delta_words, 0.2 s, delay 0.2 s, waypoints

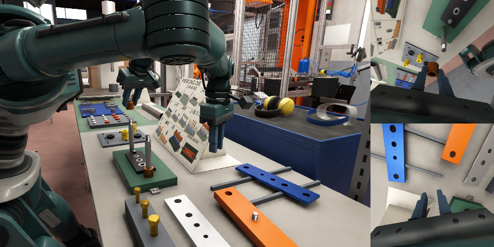R 88 225 614, 0 100 0, -56 0 -83, 24. L -188 139 807, -34 86 37, -73 0 -68, 25. Base. Camera 337, 0 25 97, 100 -1 0

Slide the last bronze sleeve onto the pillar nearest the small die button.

R left 1 up 1 L right 6 down 12 near 32 cw 1 close 12 B500500500
